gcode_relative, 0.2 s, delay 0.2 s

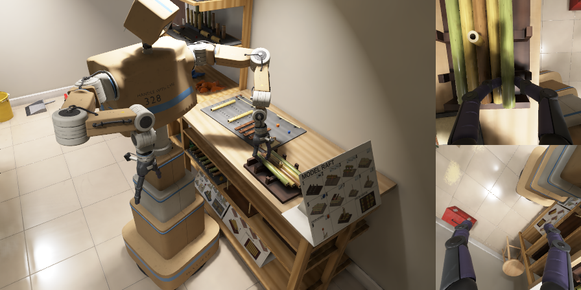R 316 -276 203, -4 -4 -100, -35 94 -3, 126, tips 0 -74 146, 0 74 147. L 453 283 82, 25 -7 -97, -24 -97 1, 17, tips 0 16 145, 0 -17 145. Base. Camera 1051 -684 1010, -54 58 -60, 73 68 1

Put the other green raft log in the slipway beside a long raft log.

T2 G91 G1 X0.0 Y0.0 Z0.0 A0.0 B0.0 C0.0 S21.2
T2 M100 (thumb) 0.0 11.3 3.1
T2 M100 (index) 0.0 -15.5 4.4
